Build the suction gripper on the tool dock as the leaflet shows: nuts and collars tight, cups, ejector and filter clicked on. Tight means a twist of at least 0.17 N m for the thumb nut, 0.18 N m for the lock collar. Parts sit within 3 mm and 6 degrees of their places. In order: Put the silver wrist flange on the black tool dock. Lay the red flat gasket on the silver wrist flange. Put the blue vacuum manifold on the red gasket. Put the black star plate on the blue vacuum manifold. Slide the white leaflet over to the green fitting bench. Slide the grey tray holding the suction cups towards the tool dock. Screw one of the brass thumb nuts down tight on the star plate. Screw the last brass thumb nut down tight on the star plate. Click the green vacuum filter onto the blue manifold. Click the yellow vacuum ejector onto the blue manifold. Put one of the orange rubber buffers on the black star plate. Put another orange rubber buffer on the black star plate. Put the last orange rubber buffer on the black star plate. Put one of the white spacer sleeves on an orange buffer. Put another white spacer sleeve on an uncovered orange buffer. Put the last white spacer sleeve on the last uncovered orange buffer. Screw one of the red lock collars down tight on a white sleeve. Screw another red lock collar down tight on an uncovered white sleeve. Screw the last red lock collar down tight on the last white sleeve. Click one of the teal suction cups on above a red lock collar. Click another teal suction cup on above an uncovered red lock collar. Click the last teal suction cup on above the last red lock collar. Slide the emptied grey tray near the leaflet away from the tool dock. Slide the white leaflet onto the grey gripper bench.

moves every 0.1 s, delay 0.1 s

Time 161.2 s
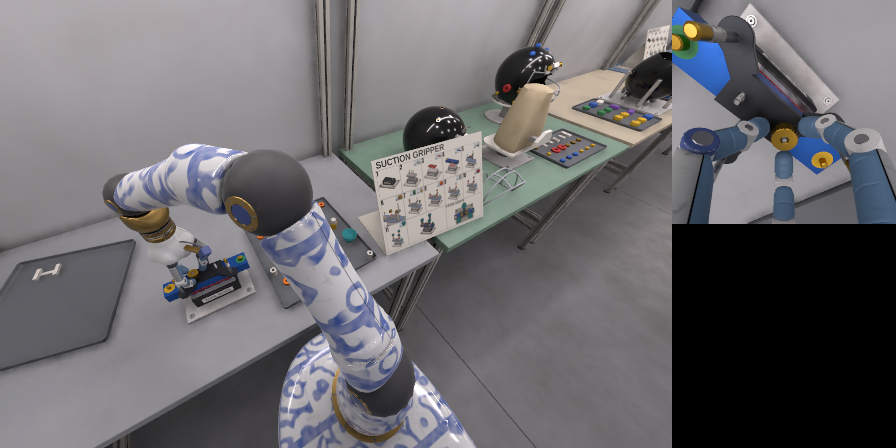C547 R410639337499600501435500424031t500477647i521512647m480512647e481550307 E470547

R500500499500445500500
R500500500500446500500
R500500500500449500500
R501500500500469500500
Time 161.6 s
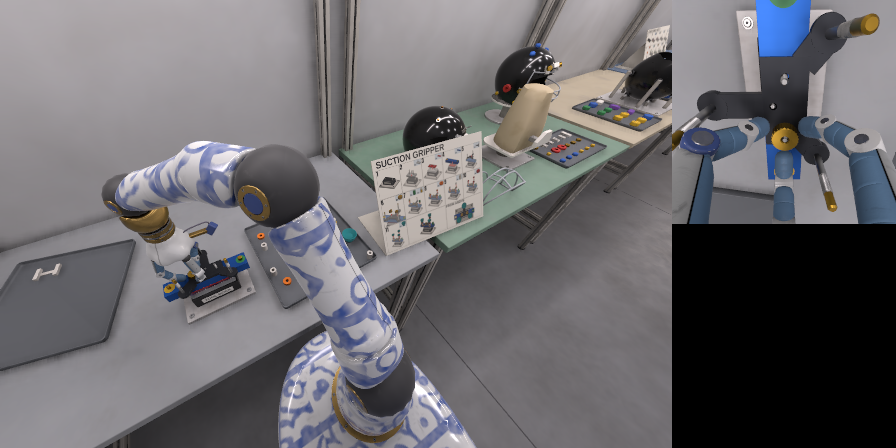C547 R409639337499600500520500402031t500477647i521512647m480512647e483551312 E470547

R501500500500489500500
R500500500
Rt500504500i496498500m503498500
Rt500506500i494497500m505497500
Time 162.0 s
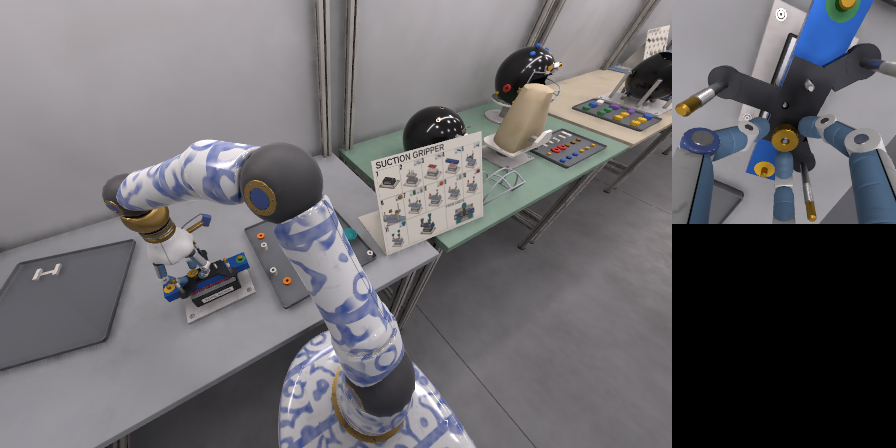C547 R409639337499600500538500408031t500477647i521512647m480512647e483551312 E470547

Rm505497500
Rt500506499i494497499m505497499
Rt500506500i499499499m505497500
Rt500503499i495497498m504498499
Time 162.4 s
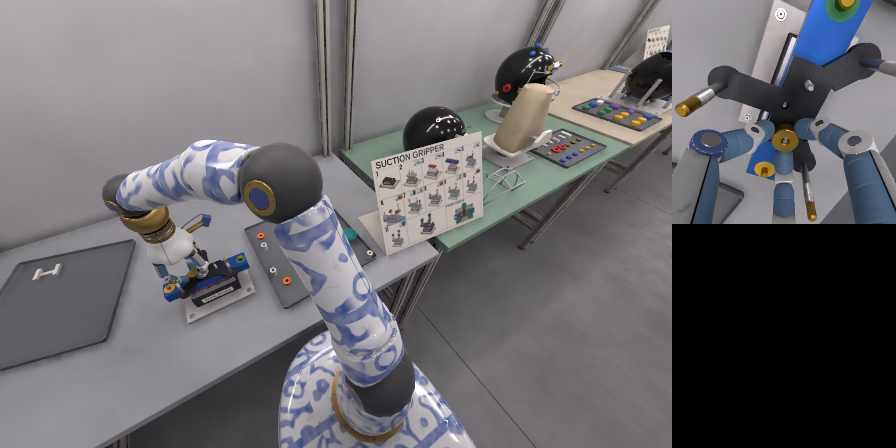C547 R409639337499600500538500407020t500483647i517510648m484509647e483551312 E470547

Rt500506497i490494495m508495496
Rt500508495i487492493m511494493
R500500500500504500500m510494494
R500499500500523500500i488493494
R500499500500544500500
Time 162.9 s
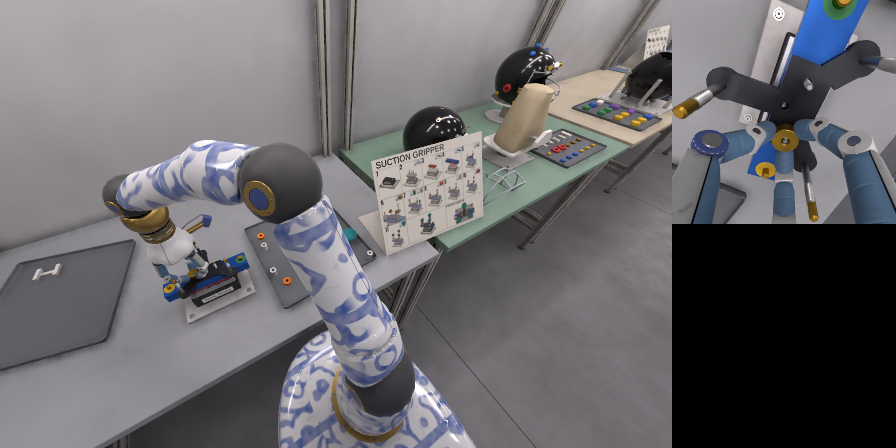C547 R409640337499600500531500405018t500483646i516509647m486508647e483551312 E470547

R500499500500553500500
R500499500500555500500t500509496i486493493m511493494
R500499500500555500500t500510495i485492492m512493493
R500499499500550500500t500511495i484491492m513492493
